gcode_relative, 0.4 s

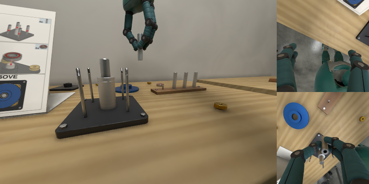R 396 -254 168, -4 -2 -100, -96 -28 4, 4, tips 0 -10 146, 12 10 146, -12 11 147. L 330 149 179, 0 0 -100, 0 -100 0, 126, tips 0 75 145, 12 -74 147, -12 -74 147. Base. Camera 170 -60 102, 74 -62 -26, -65 -76 0

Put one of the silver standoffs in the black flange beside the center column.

T1 G91 G1 X0.4 Y57.0 Z-5.2 A-0.3 B1.0 C4.7 S0.0
